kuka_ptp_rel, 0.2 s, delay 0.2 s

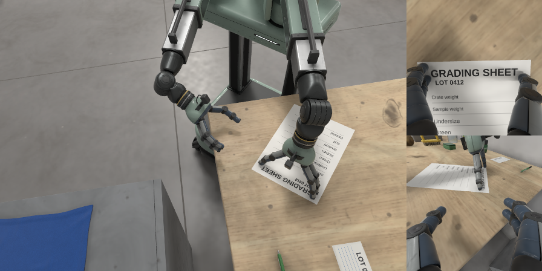R joints -21 78 134 67 -71 -11, 533 248 954, -9 90 -44, 98 15 10, 105, tips 0 -61 146, 12 61 147, -12 61 147. L joints 35 86 88 10 -71 52, 541 468 909, 32 2 -95, -1 -100 -2, 126, tips 0 88 138, 12 -86 140, -12 -86 139. Torso joints 665. Camera 969 571 1770, -39 -39 -83, -61 79 -8

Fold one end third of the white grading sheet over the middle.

R: GRIP(105.6)
L: PTP_REL {A1 -0.55, A2 -0.05, A3 -5.6, A4 1.33, A5 -1.74, A6 -7.28}
